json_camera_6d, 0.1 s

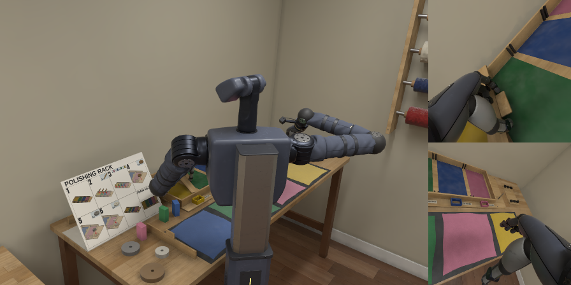R 378 21 1896, -4 93 38, -14 -38 91, 96, tips 15 -12 123, 21 106 124, 4 106 125, -13 107 122, -28 104 102. L -150 184 2117, -11 87 49, 51 47 -72, 40, tips 15 -9 124, 15 -85 125, 6 -43 74, -10 -40 66, -21 -39 59. Base. Camera 1009, 4 -93 -38
{"right": {"position": [0.378, 0.021, 1.896], "rotation": [-0.989, 0.020, -0.144, -0.141, -0.379, 0.915], "gripper": 0.096, "thumb": [0.015, -0.012, 0.123], "index": [0.021, 0.106, 0.124], "middle": [0.004, 0.106, 0.125], "ring": [-0.013, 0.107, 0.122], "little": [-0.028, 0.104, 0.102]}, "left": {"position": [-0.150, 0.184, 2.117], "rotation": [0.852, -0.167, 0.496, 0.511, 0.473, -0.718], "gripper": 0.040, "thumb": [0.015, -0.009, 0.124], "index": [0.015, -0.085, 0.125], "middle": [0.006, -0.043, 0.074], "ring": [-0.010, -0.040, 0.066], "little": [-0.021, -0.039, 0.059]}, "base": [0.000, 0.000, 0.000]}

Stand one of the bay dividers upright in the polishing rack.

{"right": {"position": [0.378, 0.021, 1.896], "rotation": [-0.989, 0.020, -0.144, -0.141, -0.379, 0.915], "gripper": 0.096, "thumb": [0.015, -0.012, 0.123], "index": [0.021, 0.106, 0.124], "middle": [0.004, 0.106, 0.125], "ring": [-0.013, 0.107, 0.122], "little": [-0.028, 0.104, 0.102]}, "left": {"position": [-0.149, 0.183, 2.117], "rotation": [0.852, -0.168, 0.497, 0.511, 0.473, -0.718], "gripper": 0.040, "thumb": [0.015, -0.011, 0.124], "index": [0.015, -0.083, 0.125], "middle": [0.006, -0.043, 0.074], "ring": [-0.010, -0.040, 0.066], "little": [-0.021, -0.039, 0.059]}, "base": [0.000, 0.000, 0.000]}
